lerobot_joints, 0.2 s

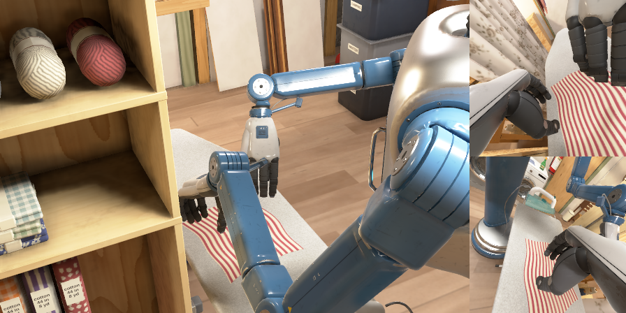R joints 22 58 -35 100 97 -82 -86, 542 -364 1014, 0 1 -100, -33 95 1, 60, tips 22 26 177, 30 107 178, 6 107 178, -18 108 173, -39 111 155. L joints 27 1 -51 93 6 -75 26, 653 -185 987, -1 0 -100, -88 48 1, 60, tips 22 -25 177, 29 -107 178, 6 -107 178, -18 -108 173, -39 -111 155. Torso joints 641. Camera 84 985 2028, 32 -78 -54, -93 -36 -5
{"right_j1.pos": 22.1, "right_j2.pos": 57.8, "right_j3.pos": -34.9, "right_j4.pos": 99.9, "right_j5.pos": 96.5, "right_j6.pos": -82.5, "right_j7.pos": -86.3, "right_grip.pos": 44, "right_thumb_x.pos": 21.5, "right_thumb_y.pos": 25.7, "right_thumb_z.pos": 176.6, "right_index_x.pos": 29.5, "right_index_y.pos": 106.8, "right_index_z.pos": 178.2, "right_middle_x.pos": 5.8, "right_middle_y.pos": 107.0, "right_middle_z.pos": 177.9, "right_ring_x.pos": -17.6, "right_ring_y.pos": 108.4, "right_ring_z.pos": 172.7, "right_little_x.pos": -38.8, "right_little_y.pos": 111.0, "right_little_z.pos": 155.2, "left_j1.pos": 26.5, "left_j2.pos": 0.8, "left_j3.pos": -51.1, "left_j4.pos": 93.0, "left_j5.pos": 6.0, "left_j6.pos": -75.0, "left_j7.pos": 26.2, "left_grip.pos": 44, "left_thumb_x.pos": 21.6, "left_thumb_y.pos": -25.3, "left_thumb_z.pos": 176.6, "left_index_x.pos": 29.5, "left_index_y.pos": -107.2, "left_index_z.pos": 177.9, "left_middle_x.pos": 5.9, "left_middle_y.pos": -106.9, "left_middle_z.pos": 177.8, "left_ring_x.pos": -17.6, "left_ring_y.pos": -107.8, "left_ring_z.pos": 172.6, "left_little_x.pos": -39.1, "left_little_y.pos": -110.7, "left_little_z.pos": 155.4, "t1.pos": 641.3}

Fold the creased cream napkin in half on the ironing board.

{"right_j1.pos": 24.8, "right_j2.pos": 54.2, "right_j3.pos": -38.4, "right_j4.pos": 96.6, "right_j5.pos": 94.0, "right_j6.pos": -87.3, "right_j7.pos": -93.1, "right_grip.pos": 44, "right_thumb_x.pos": 21.6, "right_thumb_y.pos": 25.9, "right_thumb_z.pos": 176.6, "right_index_x.pos": 29.5, "right_index_y.pos": 106.0, "right_index_z.pos": 177.7, "right_middle_x.pos": 5.8, "right_middle_y.pos": 106.6, "right_middle_z.pos": 177.4, "right_ring_x.pos": -17.6, "right_ring_y.pos": 108.4, "right_ring_z.pos": 172.7, "right_little_x.pos": -38.8, "right_little_y.pos": 111.5, "right_little_z.pos": 155.1, "left_j1.pos": 26.7, "left_j2.pos": 1.7, "left_j3.pos": -52.2, "left_j4.pos": 91.1, "left_j5.pos": 7.7, "left_j6.pos": -71.3, "left_j7.pos": 24.6, "left_grip.pos": 44, "left_thumb_x.pos": 21.7, "left_thumb_y.pos": -24.6, "left_thumb_z.pos": 176.7, "left_index_x.pos": 29.5, "left_index_y.pos": -107.2, "left_index_z.pos": 177.8, "left_middle_x.pos": 5.8, "left_middle_y.pos": -106.4, "left_middle_z.pos": 177.4, "left_ring_x.pos": -17.6, "left_ring_y.pos": -107.6, "left_ring_z.pos": 172.6, "left_little_x.pos": -39.0, "left_little_y.pos": -110.5, "left_little_z.pos": 155.4, "t1.pos": 641.5}
